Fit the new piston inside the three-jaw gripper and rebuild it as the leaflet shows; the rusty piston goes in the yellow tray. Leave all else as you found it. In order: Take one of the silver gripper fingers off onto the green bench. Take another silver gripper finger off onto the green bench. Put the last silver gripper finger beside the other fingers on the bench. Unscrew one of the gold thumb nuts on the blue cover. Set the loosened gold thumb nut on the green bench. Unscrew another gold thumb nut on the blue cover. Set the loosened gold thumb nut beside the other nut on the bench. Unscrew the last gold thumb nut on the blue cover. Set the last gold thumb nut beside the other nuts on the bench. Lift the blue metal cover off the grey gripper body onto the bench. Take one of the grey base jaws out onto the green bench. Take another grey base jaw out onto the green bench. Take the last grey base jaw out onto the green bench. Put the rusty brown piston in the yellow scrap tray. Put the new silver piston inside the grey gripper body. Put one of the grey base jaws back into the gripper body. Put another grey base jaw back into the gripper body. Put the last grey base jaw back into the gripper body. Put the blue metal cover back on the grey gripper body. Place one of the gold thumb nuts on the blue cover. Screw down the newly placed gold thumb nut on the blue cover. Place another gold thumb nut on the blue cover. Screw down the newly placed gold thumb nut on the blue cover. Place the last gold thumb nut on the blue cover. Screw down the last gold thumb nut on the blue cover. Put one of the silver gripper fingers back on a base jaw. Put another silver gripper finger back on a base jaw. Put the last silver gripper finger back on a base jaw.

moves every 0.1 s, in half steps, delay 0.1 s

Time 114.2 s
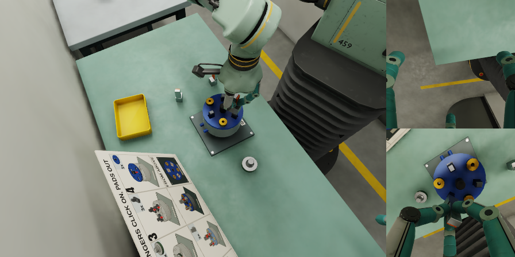C565 R521624328500600500554501584008t500490643i512505645m488505645e494578392 L599619241500600500427500568142t500582647i571459647m429459647e668570252

R437484600
R428512612
R426538611
R428556607
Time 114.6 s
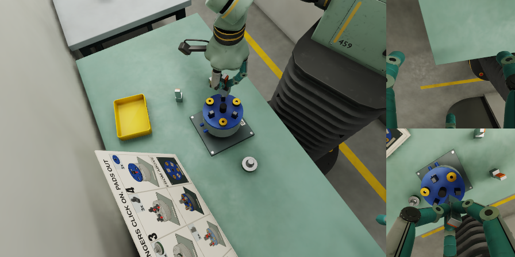C565 R512620340500600499554501584008t500491643i512505645m488505645e492576406 L599619242500600500427500568142t500582647i571459647m429459647e668570252

R434570601
R438580596
R443592590
R449602579t500515491i470489478m530489478
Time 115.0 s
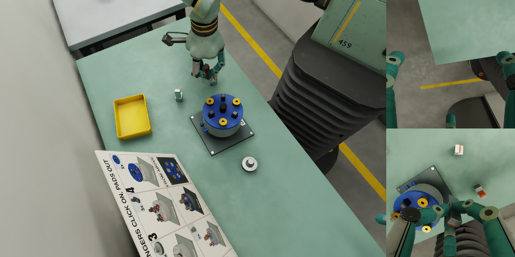C565 R501630356500600499554501584007t500491643i512505645m488505645e491583425 L598619242500600500427500568142t500582647i571459647m429459647e668570252

R459612564
R472614547
R484602530
R494582517
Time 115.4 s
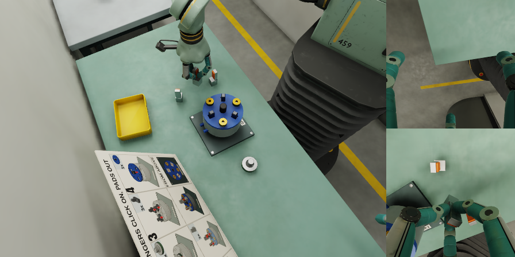C565 R493649368500600500554500584007t500491643i512505645m488505645e493595439 L598619242500600500427500568142t500582647i571459647m429459647e667570252

R500560506
R501542503500500500500
R502526501
hold
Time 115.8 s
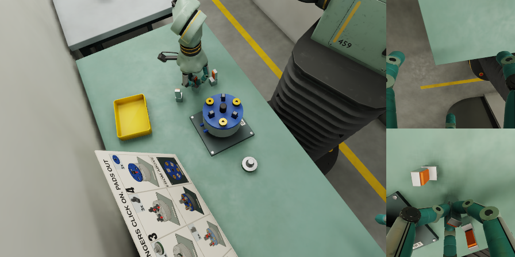C565 R493659369500600500554500584007t500491643i512505645m488505645e493599439 L598619242500600500427500568142t500582647i571459647m429459647e667570252

hold
Rt500514491i469489477
hold
hold
hold
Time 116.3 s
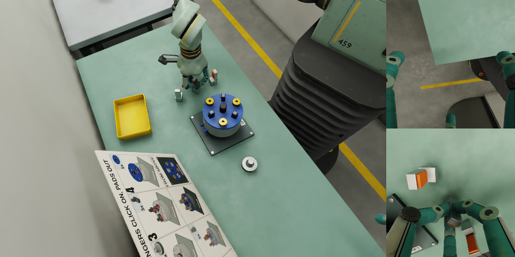C565 R493661369500600500554500584007t500491643i512505645m488505645e493599439 L598619242500600500427500568142t500582647i571459647m429459647e667570252

hold
R502498501t500513492m531489477
hold
R503498499
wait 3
Rt500510495i475491484m524490484
Rt500503499i491497496m509497496
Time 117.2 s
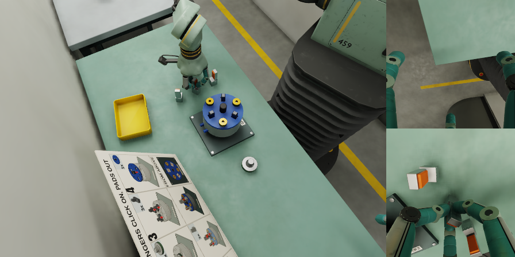C565 R493661369500600500554500584008t500491643i512505645m488505645e492599439 L598619242500600500427500568142t500582647i571459647m429459647e667570252

Rt500499500i501500500m499500500
Rt500498500i502501500m499501500
Rt500497499i502502499m498502499
Rt500496499i503502499m497502499
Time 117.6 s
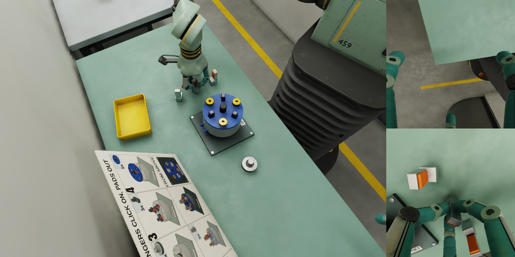C565 R493661369500600500554500584013t500488644i514506645m486506646e492599439 L598619242500600500427500568142t500582647i571459647m429459647e667570252

Rt500490501i508506500m492506500
Rt500490502i507506501m492506501
Rt500491503i505505502
hold
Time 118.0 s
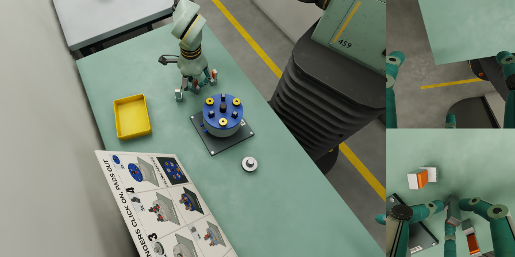C565 R493661369500600500554500584030t500478645i521511645m479511646e492599439 L598619242500600500427500568142t500582647i571459647m429459647e667570252

Rt500497501i501501501m499501501
hold
R503494503
R503484503
R502468501
R502446501500502500500
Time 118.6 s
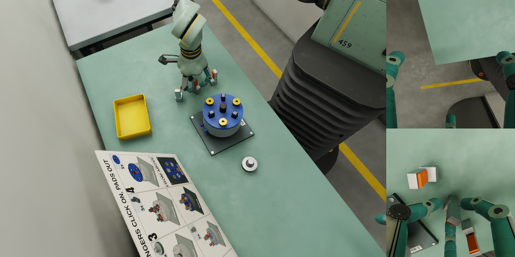C565 R493660369500600500554500584036t500474646i522513647m477513647e493599439 L598619242500600500427500568142t500582647i571459647m429459647e667570252

R505428498500510500500t500504500i496498500m504498500
R516422487500540500500i496497500m505498500
R529424475500572500500t500505500i496497500m505498500
R542434462500598500500t500502499i497498498m504498498
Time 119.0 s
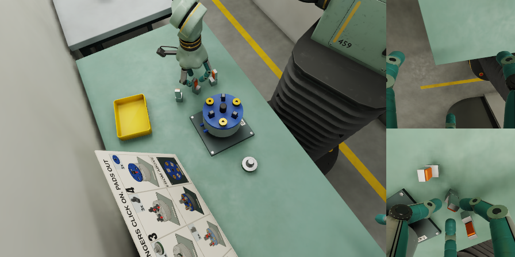C565 R493651368500600500559500581030t500477646i520512647m480512647e493596439 L598619242500600500427500568142t500582647i571459647m429459647e667570252

R552442453500610500500t500507498i491495496m509495496
R558450449500616500500t500502500i496498499m503498499
R558454447500618500500t500506498i492496497m507495497
R560458448500618500500t500497501i504503502m496502502e489488421
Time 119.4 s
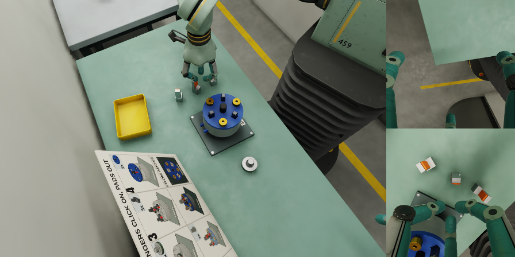C565 R500642362500600500593501538016t500483645i513508644m487508644e491593431 L598619242500600500427500568142t500582647i571459647m429459647e667570252

R561460446501618498500t500497501i505503502
R563462445501618498500
R562464442499618497500
R562468442498618499500
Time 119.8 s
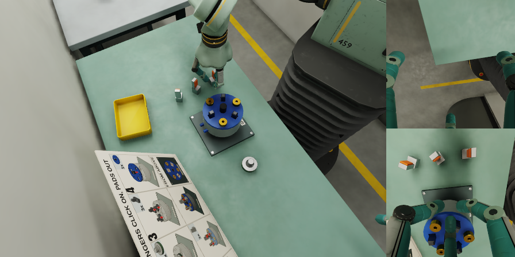C565 R509636353500600500597500475022t500480646i516510646m484509646e489591419 L598619242500600500427500568142t500582647i571459647m429459647e667570252

R562474442500618500500
R564484443500618500500
R562498444500614500500
R548520458498594499500
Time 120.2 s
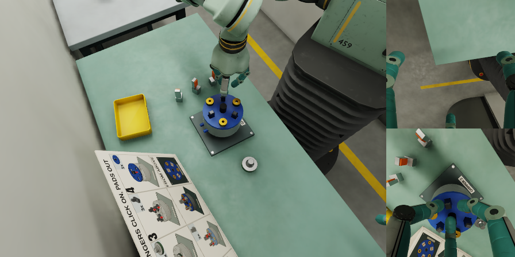C565 R519632344500600500563500423024t500480646i517510646m483510646e489592404 L599619242500600500427500568142t500582647i571459647m429459647e667570252

R531542475498566499500
R514548490498538499500
R507544498
R502528501
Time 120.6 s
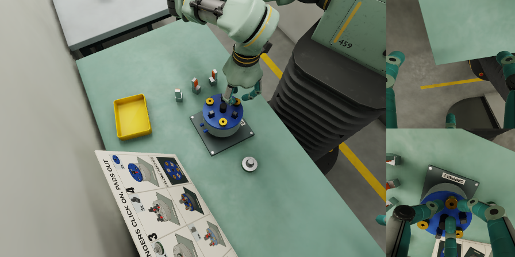C565 R525636338500600500526500403024t500480646i517510646m483510646e490599395 L599619241500600500427500568142t500582647i571459647m429459647e668570252

R501514503500502500500
hold
hold
hold
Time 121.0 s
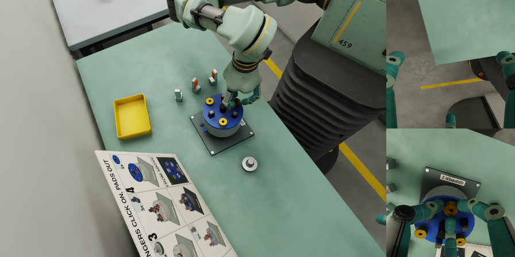C565 R525640338500600500523500403024t500480646i517510646m483510646e490602395 L599619242500600500427500568142t500582647i571459647m429459647e668570252

R501498503
hold
R501498503
hold
R500498504
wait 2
R501498503
hold
Rm499500500
Rt500504500i497498500
R500498500
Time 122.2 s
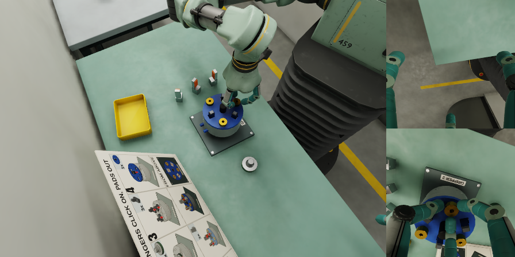C565 R525640338500600500523500403024t500480646i517510646m483510646e490602395 L599619242500600500427500568142t500582647i571459647m429459647e668570252

R500498500500476500500t500504500i496498500
R500498500500430500500t500504500i496498500
R500498500500388500500t500501499i498499499m502499499
R499498502500362500500t500505497i494496496m507496497
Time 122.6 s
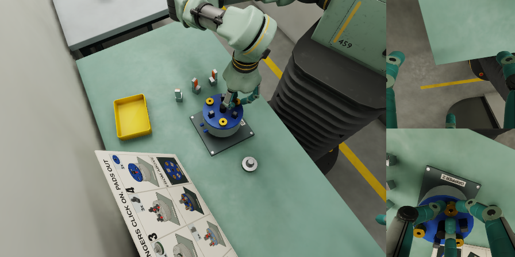C565 R525640338500600500534500406020t500484647i515509647m482510646e490601395 L599619242500600500427500568142t500582647i571459647m429459647e668570252

R499498502500352500500
R499500502500348500500t500505498i495495497
R501500503500346500500i497497499
R501502503500346500500i496497499m504499499
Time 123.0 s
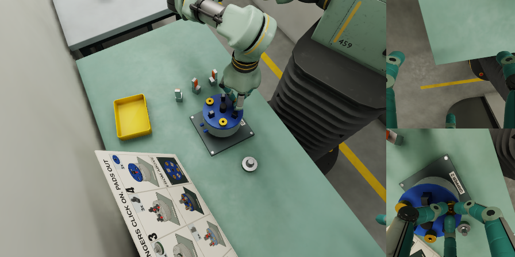C565 R525640338500600500589500455012t500488644i511508644m486507644e490595397 L599619242500600500427500568142t500582647i571459647m429459647e667570252

R501502503500346500500t500503500i495496498m505499499
R501502503500344500500t500504499i494496497m506498498
R501502503500344500500t500504498i493495496m507497497
R501504503500344500500t500505498i492494495m508497496
